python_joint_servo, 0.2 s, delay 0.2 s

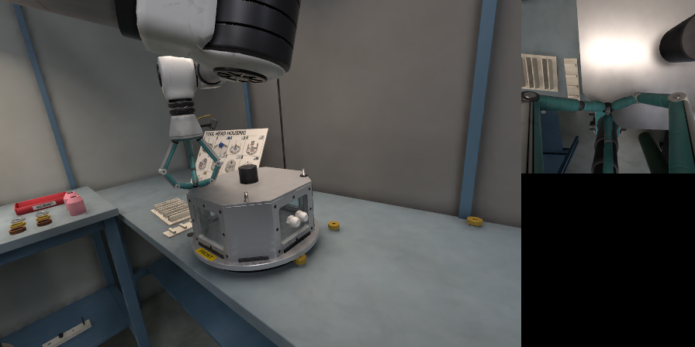R joints 74 32 -80 102 -104 91 9, 460 -25 140, 2 4 -100, -50 -87 -4, 13, tips 0 -12 166, 12 6 167, -12 7 167. Torso joints 422. Base. Camera 170 -572 328, 67 70 -25, 70 -71 -10
arm.servo_j([1.293, 0.550, -1.404, 1.779, -1.818, 1.593, 0.152])
arm.gripper.move(0.013)
arm.move_thumb(0.000, -0.012, 0.166)
arm.move_index(0.012, 0.006, 0.167)
arm.move_middle(-0.012, 0.007, 0.167)
torso.move(0.422)
base.move(0.000, 0.000, 0.000)

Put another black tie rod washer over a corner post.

arm.servo_j([1.335, 0.531, -1.379, 1.776, -1.769, 1.634, 0.122])
arm.gripper.move(0.025)
arm.move_thumb(0.000, -0.020, 0.167)
arm.move_index(0.019, 0.010, 0.167)
arm.move_middle(-0.018, 0.011, 0.167)
